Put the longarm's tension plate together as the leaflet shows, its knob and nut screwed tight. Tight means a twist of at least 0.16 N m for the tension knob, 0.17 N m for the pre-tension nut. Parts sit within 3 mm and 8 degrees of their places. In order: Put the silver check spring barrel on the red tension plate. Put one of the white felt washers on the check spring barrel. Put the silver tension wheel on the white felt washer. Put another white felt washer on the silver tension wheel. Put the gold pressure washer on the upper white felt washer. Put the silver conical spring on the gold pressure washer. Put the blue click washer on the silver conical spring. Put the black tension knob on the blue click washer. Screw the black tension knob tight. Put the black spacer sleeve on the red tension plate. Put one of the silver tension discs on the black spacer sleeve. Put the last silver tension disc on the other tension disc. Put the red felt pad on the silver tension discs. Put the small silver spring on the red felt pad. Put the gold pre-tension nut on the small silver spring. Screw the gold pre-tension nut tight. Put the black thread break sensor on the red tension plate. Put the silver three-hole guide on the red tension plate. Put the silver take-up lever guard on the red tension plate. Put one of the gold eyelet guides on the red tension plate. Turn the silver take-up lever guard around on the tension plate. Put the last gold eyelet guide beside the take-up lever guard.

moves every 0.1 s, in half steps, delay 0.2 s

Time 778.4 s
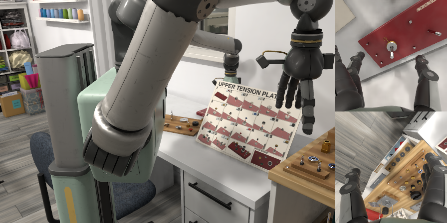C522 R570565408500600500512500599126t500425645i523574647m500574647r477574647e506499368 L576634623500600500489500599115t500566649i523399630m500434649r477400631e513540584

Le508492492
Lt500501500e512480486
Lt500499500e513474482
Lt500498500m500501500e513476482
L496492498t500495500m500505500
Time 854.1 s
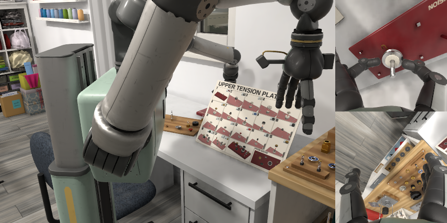C522 R570565408500600500512500599126t500425645i523574647m500574647r477574647e506499368 L576647622500600500488500599039t500529629i523398629m500473631r477403634e514547587

Le521466477
Le521468475
L498498498e523472475
Le523476473
Le525478473
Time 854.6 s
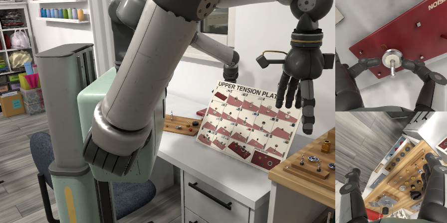C522 R570565408500600500512500599126t500425645i523574647m500574647r477574647e506499368 L576647622500600500488500599039t500529629i523398629m500473631r477405635e518539582

Le525482473
L498494498e523484475
L496488498e513488484
L496478498
L498466498
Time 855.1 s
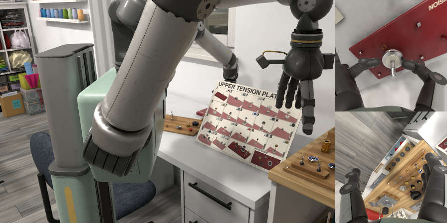C522 R570565408500600500512500599126t500425645i523574647m500574647r477574647e506499368 L576647622500600500488500599039t500529629i523398629m500473631r477405635e524532575

L496454500
L488448500
L474448499
L448462500
L428476502
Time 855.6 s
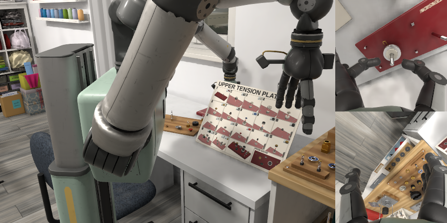C522 R570565408500600500512500599126t500425645i523574647m500574647r477574647e506499368 L575638622500600500488500599039t500529629i523398629m500473631r477405635e522527572

L414488503
L408490503
L406494503e454472494
L410496501
L410496499
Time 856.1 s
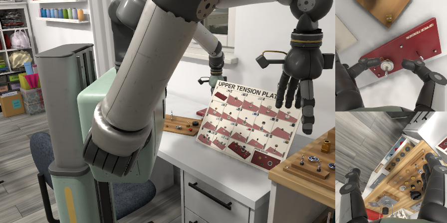C522 R570565408500600500512500599126t500425645i523574647m500574647r477574647e506499368 L556632623501600500488500599039t500529629i523398629m500473631r477405635e508517572

L412498497
L410500495
L408504493
L408506491
L410506491e470486489
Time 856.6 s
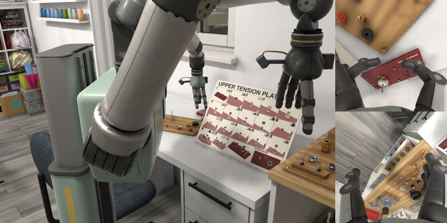C522 R570565408500600500512500599126t500425645i523574647m500574647r477574647e506499368 L532632624501600500488500599039t500529629i523398629m500473631r477405635e495511569

L410506491
L410506493
L408508491
L406506493
L406504493e492492490
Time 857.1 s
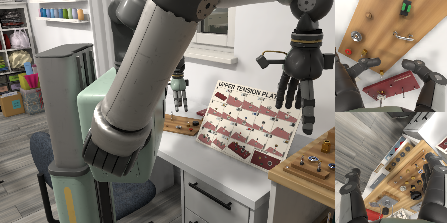C522 R570565408500600500512500599126t500425645i523574647m500574647r477574647e506499368 L507634622500600500488500599039t500529629i523398629m500473631r477405635e485508567

L408504491e526492491
L410504491e518498497
L410504491e490502502
L410510491
L416516491
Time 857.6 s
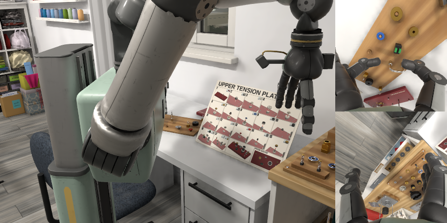C522 R570565408500600500512500599126t500425645i523574647m500574647r477574647e506499368 L482636620500600500488500599039t500529629i523398629m500473631r477405635e483506565

L442530494
L468542497
L486546498
L496542498
L498530498
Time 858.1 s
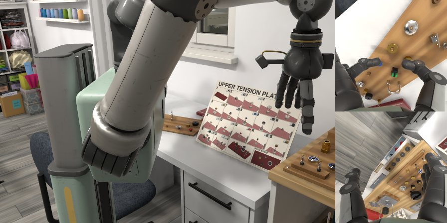C522 R570565408500600500512500599126t500425645i523574647m500574647r477574647e506499368 L464643619501600500488500599039t500529629i523398629m500473631r477405635e477510569

L496518500
L496508500
hold
hold
hold
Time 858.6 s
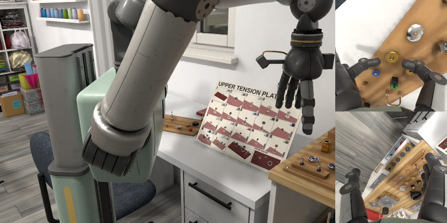C522 R570565408500600500512500599126t500425645i523574647m500574647r477574647e506499368 L464650619500600500488500599039t500529629i523398629m500473631r477405635e476515574

hold
L500502500
L502506500
L502514500
L502518502
L500514502
L500508500
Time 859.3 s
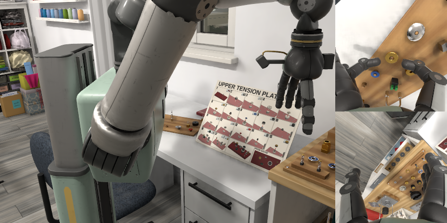C522 R570565408500600500512500599126t500425645i523574647m500574647r477574647e506499368 L464652619500600500488500599039t500529629i523398629m500473631r477405635e476516575

hold
hold
hold
Lt500496500m500504500r500493494
Lt500493500m500507500
Lt500490500m500510500
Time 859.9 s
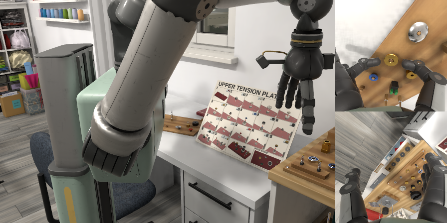C522 R570565408500600500512500599126t500425645i523574647m500574647r477574647e506499368 L465655620500600500488500599039t500529629i523398629m500473631r477405635e476518577

Lt500499499i500501500m500502499
Lt500498499i500505505m500504498r500501500
Lt500502500i500499499m500503500r500497498
Lt500497500
Lt500496500m500499501
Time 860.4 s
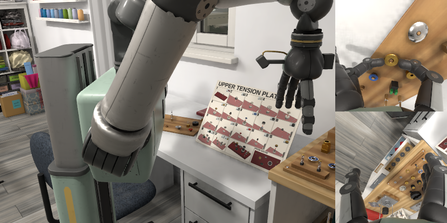C522 R570565408500600500512500599126t500425645i523574647m500574647r477574647e506499368 L465655620500600500488500599025t500523629i523399631m500480630r477401632e476518577

Lt500499500i500499499m500501500
Lt500499498i500503502m500504498r500500499
L498500498t500499498i500506505m500506497r500504503
Lt500497499i500506505m500506498r500506505
Lt500497499i500506505r500504503
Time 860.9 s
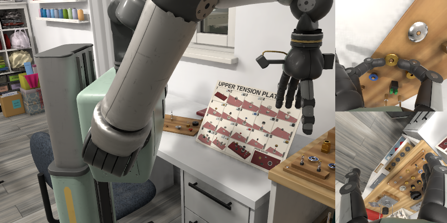C522 R570565408500600500512500599126t500425645i523574647m500574647r477574647e506499368 L465655620500600500488500599021t500521629i523399630m500482630r477400631e476518577

Li500506505r500502502
Li500507504
Li500507504
Li500507504r500501500
hold
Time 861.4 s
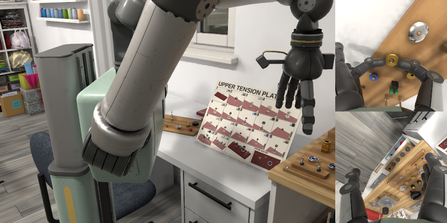C522 R570565408500600500512500599126t500425645i523574647m500574647r477574647e506499368 L465655619500600500488500599021t500521629i523408637m500483630r477408638e476518577

Li500504503r500503502
Li500504502r500506503
hold
hold
Lr500503502
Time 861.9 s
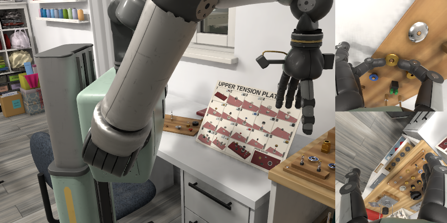C522 R570565408500600500512500599126t500425645i523574647m500574647r477574647e506499368 L465655619500600500488500599021t500521629i523416642m500483630r477411640e476518577

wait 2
L498498500
L498496500
L498492500
L498490498
L498490498
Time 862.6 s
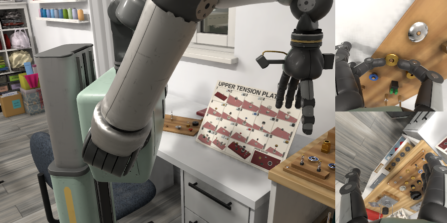C522 R570565408500600500512500599126t500425645i523574647m500574647r477574647e506499368 L465654620500600500488500599021t500521629i523418643m500483631r477417643e476518577

L498490498m500506497
L500492498
L500494498
hold
hold
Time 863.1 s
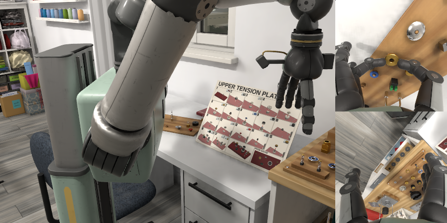C522 R570565408500600500512500599126t500425645i523574647m500574647r477574647e506499368 L465652620500600500488500599020t500521629i523418643m500483631r477417643e476516575

hold
L498490498
L498482496
L498470498
L500458500
L504448500
L514448500
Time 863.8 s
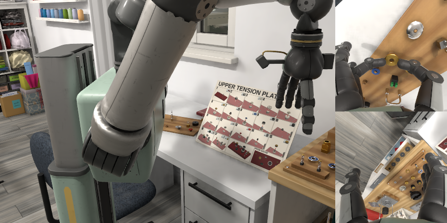C522 R570565408500600500512500599126t500425645i523574647m500574647r477574647e506499368 L465649619500600500488500599020t500521629i523418643m500483631r477417643e477514573

L536456501
L558466504
L574476507
L582482509
L584486509
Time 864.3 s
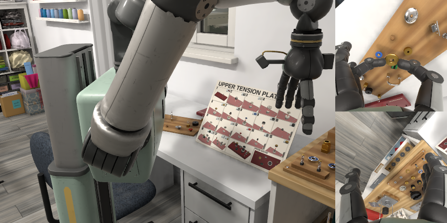C522 R570565408500600500512500599126t500425645i523574647m500574647r477574647e506499368 L473637620500600500488500599020t500521629i523418643m500483631r477417643e480507566

L584488509
L582490509e534504503
L582492509
L584490509
L584488507
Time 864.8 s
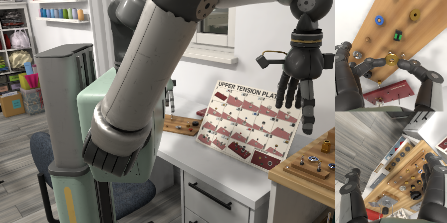C522 R570565408500600500512500599126t500425645i523574647m500574647r477574647e506499368 L496634623500600500488500599020t500521629i523418643m500483631r477417643e488506565

L584488509
L584490507
L584488507
L584488505
L582488503e540514503
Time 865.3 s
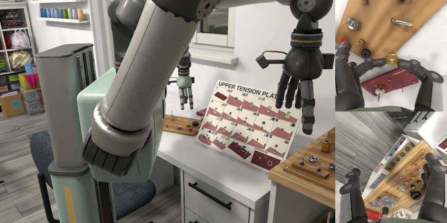C522 R570565408500600500512500599126t500425645i523574647m500574647r477574647e506499368 L520631625500600500488500599020t500521629i523418643m500483630r477417643e496509566

L584490497
L584494493
L584496491
L584498491
L586496489
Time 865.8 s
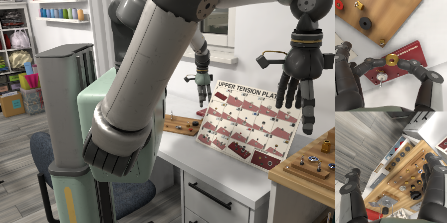C522 R570565408500600500512500599126t500425645i523574647m500574647r477574647e506499368 L543629626500600500488500599020t500521629i523418643m500483630r477417643e506513567

L586496491
L584494493
L574498493
L562506494
L536518497
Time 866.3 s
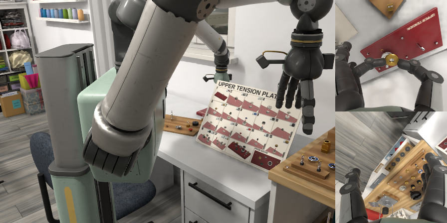C522 R570565408500600500512500599126t500425645i523574647m500574647r477574647e506499368 L567629624500600500488500599020t500521629i523418643m500483630r477417643e518519568

L516528499
L502526498
L500516496
L498506496
L498500498
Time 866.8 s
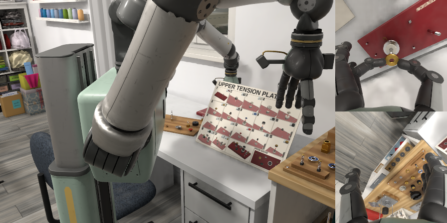C522 R570565408500600500512500599126t500425645i523574647m500574647r477574647e506499368 L576635623500600500488500599020t500521629i523418643m500483630r477417643e524525569

hold
hold
L498498500
L498500500
L498502498
L498506498
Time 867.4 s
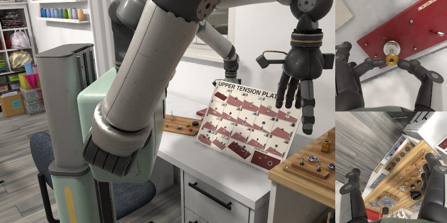C522 R570565408500600500512500599126t500425645i523574647m500574647r477574647e506499368 L577636623500600500488500599020t500521629i523418643m500483630r477417643e524526570

L498510498
L498512498e512508500
L498514498e512510500
L498514498
L498516498
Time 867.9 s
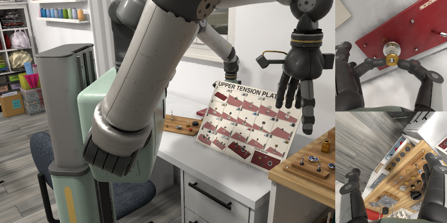C522 R570565408500600500512500599126t500425645i523574647m500574647r477574647e506499368 L577639623500600500488500599020t500521629i523418643m500483630r477417643e526527570

L498516498
L498516498
L498514498
L498510498
L498506498
